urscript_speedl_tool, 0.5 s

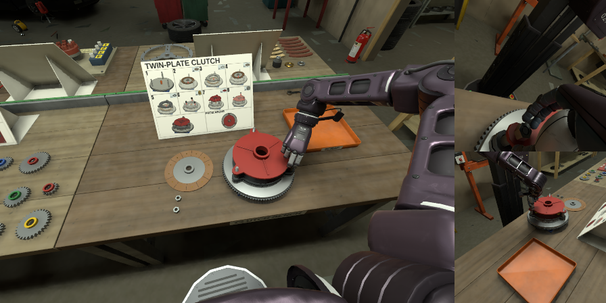R 208 470 334, 0 100 0, -44 0 -90, 29, tips 13 19 104, 20 60 106, 5 60 105, -8 34 55, -18 33 50. Base. Head -13 52. Camera 1446, 0 79 61, 100 0 0

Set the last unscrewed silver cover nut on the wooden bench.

speedl(in_tool([0.002, 0.001, -0.002, 0.01, 0.00, 1.80]), a=5)
rq_move(164)
set_thumb([0.000, 0.000, 0.000])
set_index([0.000, 0.000, 0.000])
set_middle([0.000, 0.000, 0.000])
set_ring([0.000, 0.000, 0.000])
set_little([0.000, 0.000, 0.000])
set_base([0.000, 0.000, 0.000])
set_head([0.00, 0.00])
